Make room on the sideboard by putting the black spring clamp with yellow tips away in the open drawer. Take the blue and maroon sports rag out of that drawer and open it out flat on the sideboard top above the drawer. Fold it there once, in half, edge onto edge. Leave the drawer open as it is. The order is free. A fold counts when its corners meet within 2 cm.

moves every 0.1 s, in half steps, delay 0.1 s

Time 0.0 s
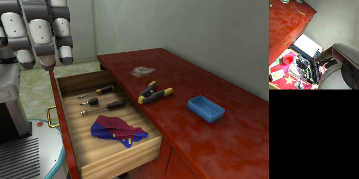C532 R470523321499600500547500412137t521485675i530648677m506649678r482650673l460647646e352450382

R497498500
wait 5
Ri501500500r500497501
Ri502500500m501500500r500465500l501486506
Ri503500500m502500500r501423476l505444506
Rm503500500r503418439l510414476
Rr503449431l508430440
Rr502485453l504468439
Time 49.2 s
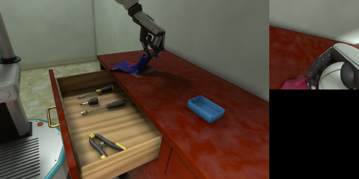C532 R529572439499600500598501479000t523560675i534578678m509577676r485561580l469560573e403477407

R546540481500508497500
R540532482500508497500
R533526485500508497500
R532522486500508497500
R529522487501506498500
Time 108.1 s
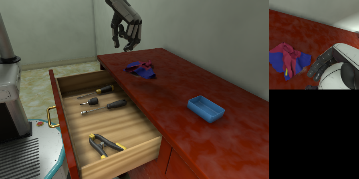C532 R495554421482598503597518484020t522543677i533584678m509584678r486557594l470555585e376457394

R516514509500514497500t499509501i501497501m500497501r500500501
R527524517498524496500t499499500i501501500m501500500r500500501l500500501
R535532523498530496500t501512496i499493498m500493497r500500498l500500498
R540538524496534495500t500501500i500499500m500499500r500500501l500501500
R541540525496536495500t501511498i499495499m499496499r500500498l501500499
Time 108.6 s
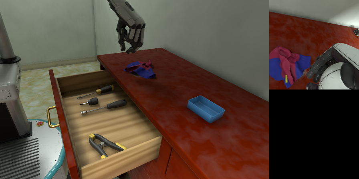C532 R501559425485599505593516468006t522552675i534579677m509579677r486557593l470555584e383460398

R544540525496536495500t502518494i498493497m499493497r500500496l501501497
R544540525495536494500t499497501i500502501m500502501r500500501l500500501
R543538526496536492500t499493503
R540538529498536493500r500500503l500500502
R535544523498530496500l501500501
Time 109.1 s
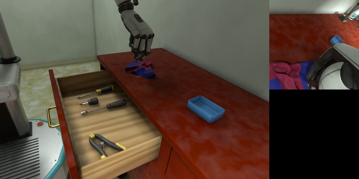C532 R514571433492599506575510435002t521555676i533578678m509578678r486557594l469556585e400476410

R521554515498518496500
R508554506
R502544501
R497528500498500499500t500496500i500505500m500504500
R492512504497500498500t500490500i500510500m500510500
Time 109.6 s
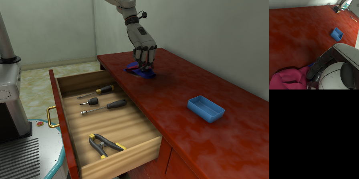C532 R519584436495600506567508426004t521554677i533578678m509579678r486557594l470556585e406484414

R487508511497500498500t500496500i501506500m500504500
R487508511497500498500t500494500i501510501m500508501
R486508509t500498500
R486506509498500499500t500492500i501513501m501512501
R486508509t500497500i501507501m501506500
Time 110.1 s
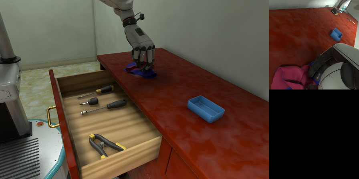C532 R517584438498600503567504426023t521545677i534589678m509589678r486557594l470556585e404482415

R486508509t500492500i500511500m501510500
R487506508t500496499i500507500m500506500
R486506509499500502500t500491500i500511500m500510500
R486506509t500495500i500506500m500505500
R486506509t501491500i500510500m500509500
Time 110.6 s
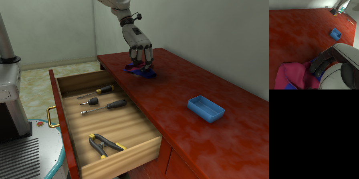C532 R515584441499600501567501426046t521536676i534603678m509603677r486557594l470556585e403481417

R487506508t501493500
R486506509t501486500i499511500m499511500
R486506509t500490500i499506500m499507500
R486506509t500485500i499510500m499510500
R487506508t500488500i500506500
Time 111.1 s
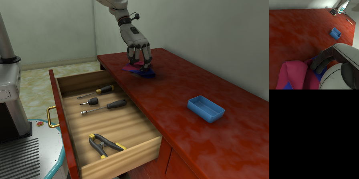C532 R512585443499600501567501426070t522524676i533615677m509614677r486557594l470556585e401481418

R484506508500500503500t500483500i500510500m500512500
R484506508t500480499i500514500m500516500
R486506509t500484500i499519499m500520500
R489506505t500500501i500508500m500510501
Rt500502501i500507500m500509501
